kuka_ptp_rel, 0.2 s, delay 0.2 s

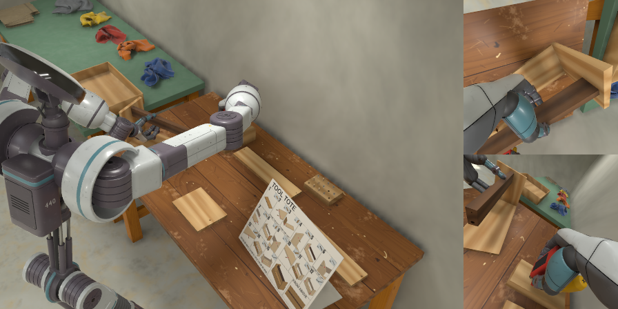R joints 92 17 -98 40 122 -51 -57, 915 -72 151, -2 -3 -100, 40 92 -4, 35, tips 22 31 153, 28 86 154, 6 86 154. L joints 99 48 -125 112 3 -55 -73, 737 232 168, 100 -6 1, -1 -3 100, 43, tips 21 -26 153, 29 -89 154, 5 -89 154. Torso joints 539. Base. Camera -608 -969 1500, 65 38 -66, 49 -87 -1

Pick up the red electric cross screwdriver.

R: PTP_REL {A1 1.42, A2 0.85, A3 0.41, A4 1.73, A5 -0.85, A6 -0.88, A7 1.70}
R: GRIP(20.6)
L: PTP_REL {A1 -0.02, A2 -0.07, A3 0.00, A4 -0.09, A5 0.05, A6 0.03, A7 -0.01}
L: GRIP(28.1)
